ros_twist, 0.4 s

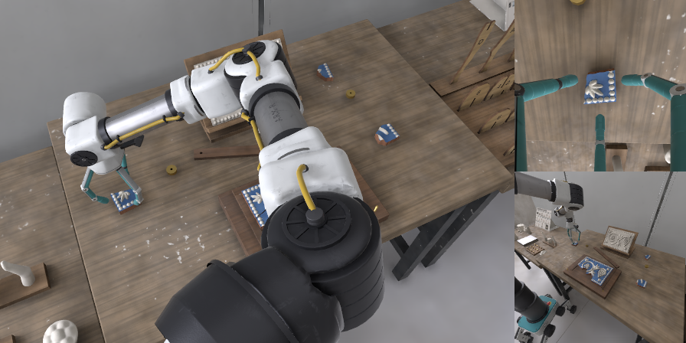R 585 -181 45, 0 0 -100, -70 72 0, 73, tips 0 -44 199, 37 21 199, -37 21 199. Base. Camera -50 -49 997, 40 -37 -84, -68 -74 0

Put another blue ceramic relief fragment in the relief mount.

twist: {linear: {x: 0.002, y: -0.001, z: -0.053}, angular: {x: 0.00, y: 0.00, z: 0.00}}
gripper: {position: 0.076}
thumb: {thumb_x: 0.000, thumb_y: -0.007, thumb_z: 0.003}
index: {index_x: 0.007, index_y: 0.004, index_z: 0.002}
middle: {middle_x: -0.007, middle_y: 0.004, middle_z: 0.003}
cmd_vel: {linear: {x: 0.000, y: 0.000}, angular: {z: 0.000}}
